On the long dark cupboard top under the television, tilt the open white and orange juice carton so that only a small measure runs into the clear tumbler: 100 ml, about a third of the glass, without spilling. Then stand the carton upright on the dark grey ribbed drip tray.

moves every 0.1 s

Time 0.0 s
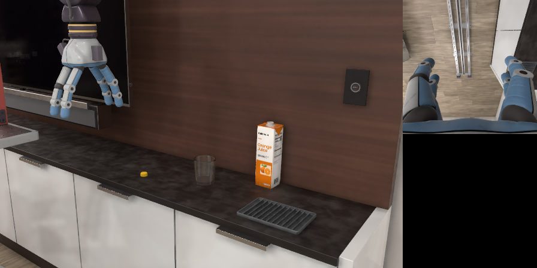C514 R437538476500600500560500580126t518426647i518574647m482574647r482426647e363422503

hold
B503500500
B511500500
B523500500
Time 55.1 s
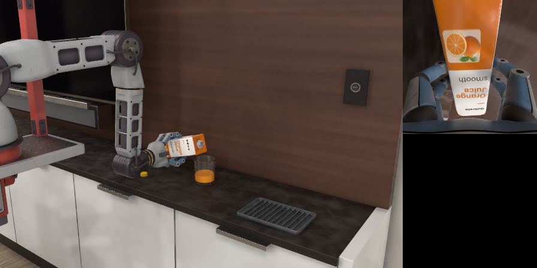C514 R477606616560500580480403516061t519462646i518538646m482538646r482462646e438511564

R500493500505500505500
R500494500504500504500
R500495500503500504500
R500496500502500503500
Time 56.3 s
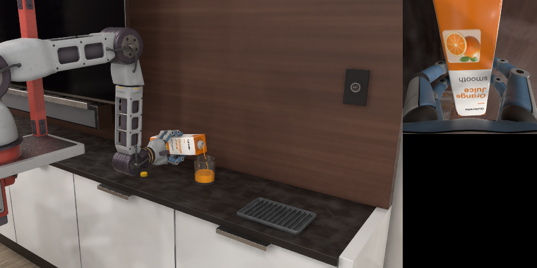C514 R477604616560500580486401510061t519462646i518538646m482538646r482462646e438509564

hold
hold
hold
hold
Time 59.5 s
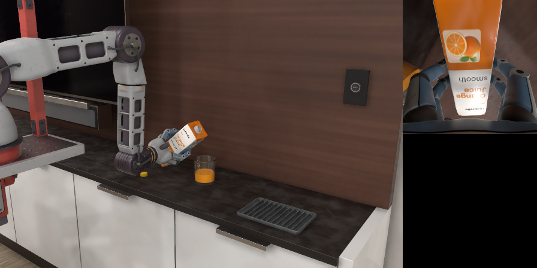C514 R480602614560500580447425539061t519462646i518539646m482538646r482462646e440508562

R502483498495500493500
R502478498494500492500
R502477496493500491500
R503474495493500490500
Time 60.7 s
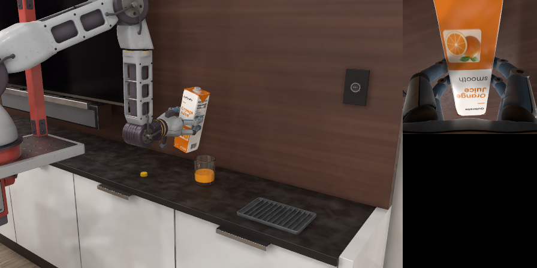C514 R491574599560500580422479559061t519462646i518539646m482539646r482462646e446481545

R525485470493500490500
R527489468494500491500
R528491467495500493500
R529493465496500494500
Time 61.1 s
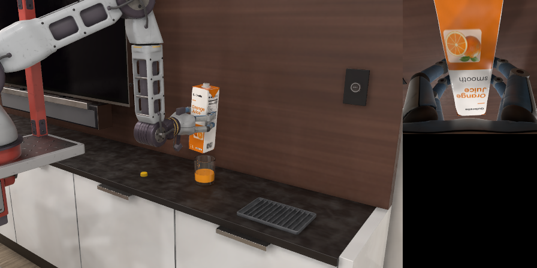C514 R503570586560500580420494560061t519462646i518539646m482539646r482462646e453476532

R530494465497500495500
R531497465498500496500i500468492
R531499466498500498500
R531501466499500499500
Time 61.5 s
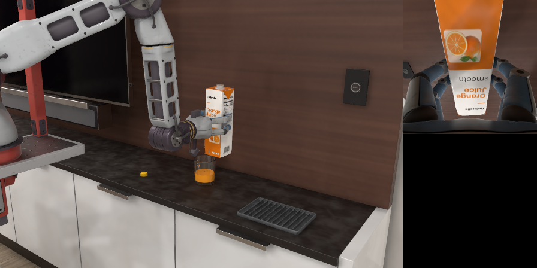C514 R514569574559500580420499559060t519462646i518539646m482539646r482462646e460476517

R531501466
R531504466
R530506467
R531508467
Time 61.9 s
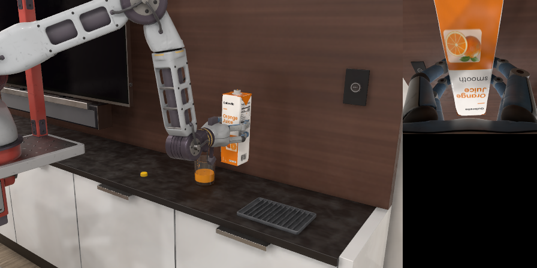C514 R526571560559500580420500559060t519462646i518539646m482539646r482462646e466480504

R532509467
R532512467
R531512468
R529514470
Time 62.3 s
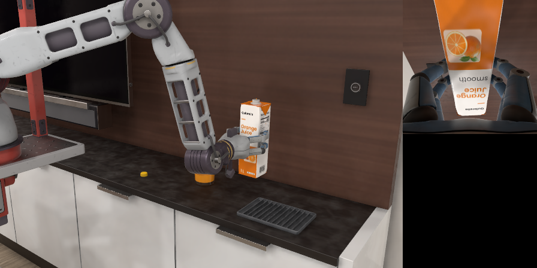C514 R541577545559500581419499559060t519462646i518539646m482539646r482462646e470487493

R527515472
R524517476
R521517478
R518519482
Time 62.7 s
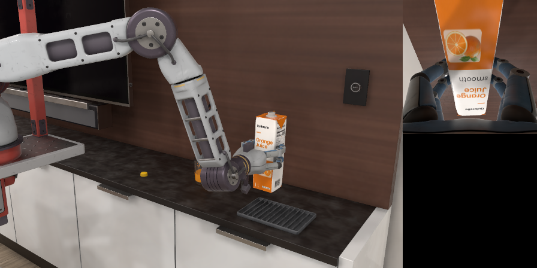C514 R550584537559500581419500559060t519462646i518539646m482539646r482462646e474498485

R515519484
R512519488
R509517490
R506516494
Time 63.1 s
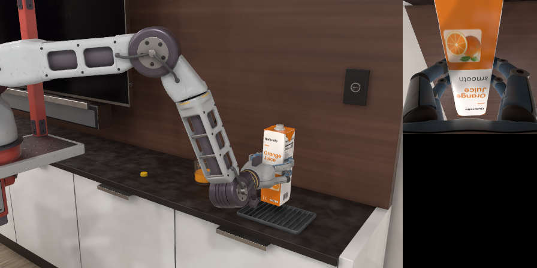C514 R556593531559500580420500559060t519462646i518539646m482539646r482462646e475507481

R504515496
R503512498
R502508499
R500505499
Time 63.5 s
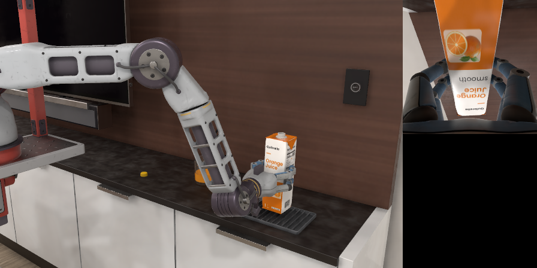C514 R557598530559500580420499559060t519462646i518539646m482539646r482462646e476514481

R500503499
R500501500
hold
hold
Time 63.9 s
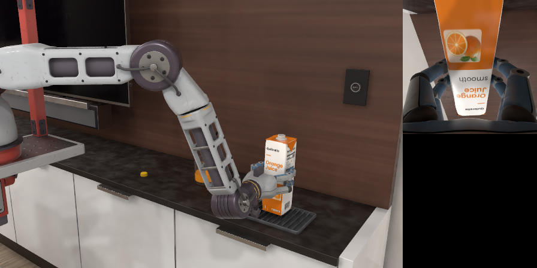C514 R557599530560500580420500560060t519462646i518539646m482539646r482462646e476515481

hold
R500499500
R500501500
R500502500
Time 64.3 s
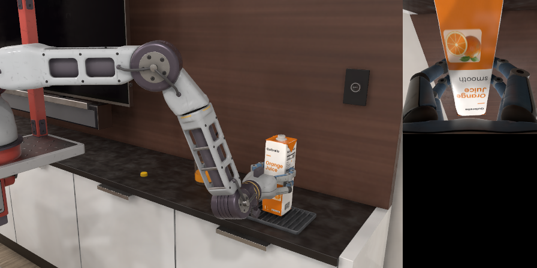C514 R557599530560500580420500560060t519462646i518539646m482539646r482462646e476515481

R499502500
R499502499
R500502499
R500502500
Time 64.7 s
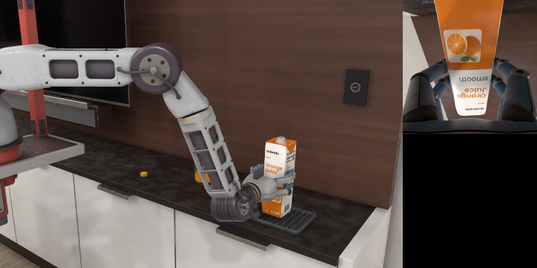C514 R557601530560500580420500560060t519462646i518539646m482539646r482462646e476516480

R500501501
R500501500
R500500499
R500500499
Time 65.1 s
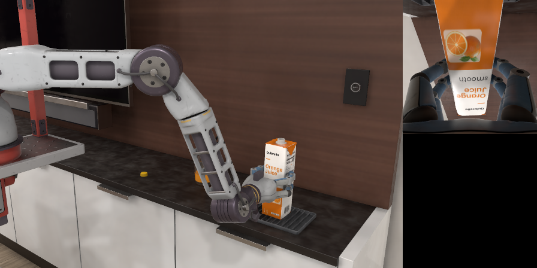C514 R557602530560500580420500560060t519462646i518539646m482539646r482462646e476517480

R500500500
hold
hold
R500500500
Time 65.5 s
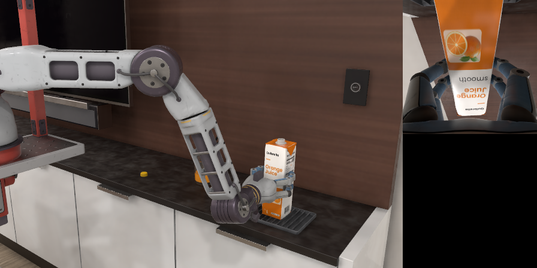C514 R557602530560500580420500560060t519462646i518539646m482539646r482462646e476518480

hold
R500501500
hold
R500499500
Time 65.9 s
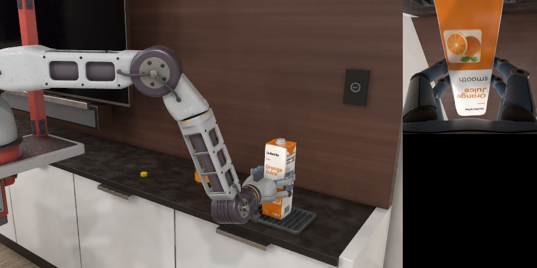C514 R557602530560500580420500560060t519462646i518539646m482539646r482462646e476518480

hold
hold
hold
hold
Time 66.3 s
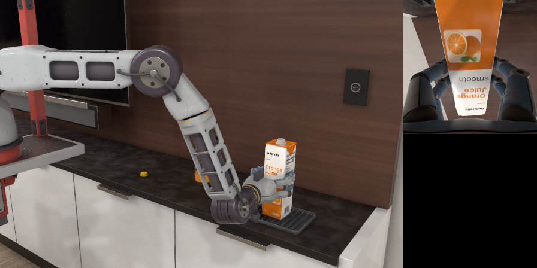C514 R557602530560500580420500560060t519462646i518539646m482539646r482462646e476518480

hold
hold
hold
hold
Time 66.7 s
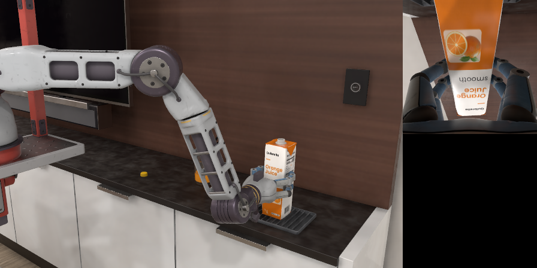C514 R557602530560500580420500560060t519462646i518539646m482539646r482462646e476518480

hold
R500500500t500521496i500473494m500473494r500529493
Rt500509499i500488499m500488499r500512499
Rt500499500i500500501m500500501r500500501
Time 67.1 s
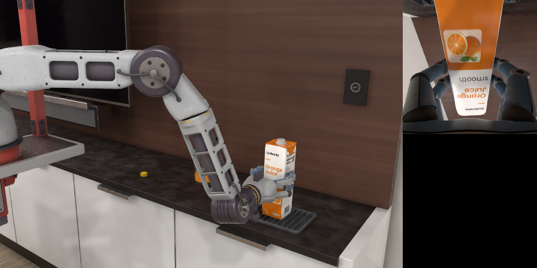C514 R557602530560500580420500560062t519462647i518540647m482540647r482462647e476518480

Ri500501500m500501500r500499500
hold
Rt500499500r500500499
Rt500498500i500501500m500501500r500498500
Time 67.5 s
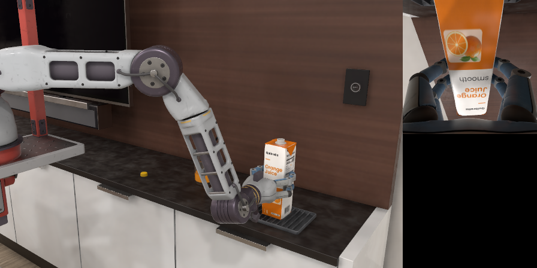C514 R557602530560500580420500560066t519460647i518542647m482542647r482460647e476518480

Rt500494500i500504500m500504500r500494500
Rt500491500i500509500m500509500r500490500
Rt500490500i500511500m500511500r500489500
Rt500490500i500511500m500511500r500489500
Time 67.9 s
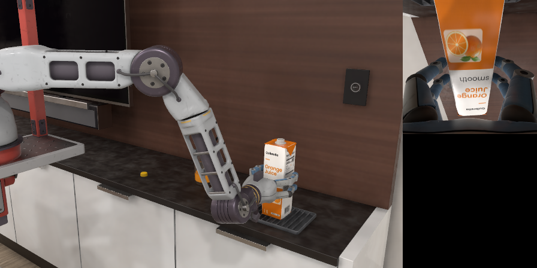C514 R557602530560500580420500560086t519449647i518552647m482551647r482449647e476518480

Rt500490500i500511500m500510500r500490500
Rt500491500m500508500r500491500
hold
hold
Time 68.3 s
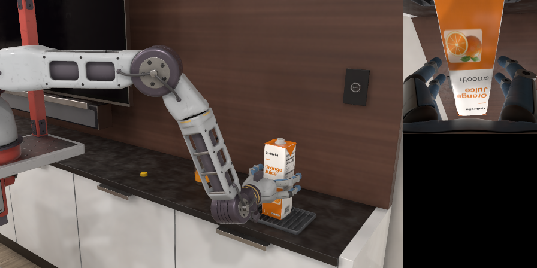C514 R557602530560500580420500560105t519439647i518560647m482560647r482440647e476518480

hold
hold
hold
hold
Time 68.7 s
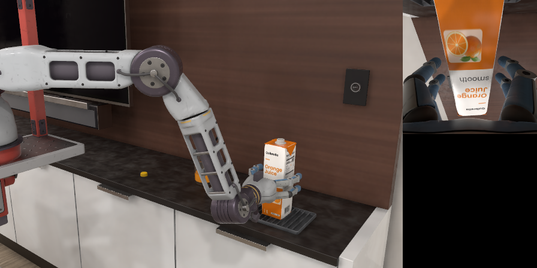C514 R557602530560500580420500560105t519439647i518560647m482561647r482439647e476518480

hold
hold
hold
hold
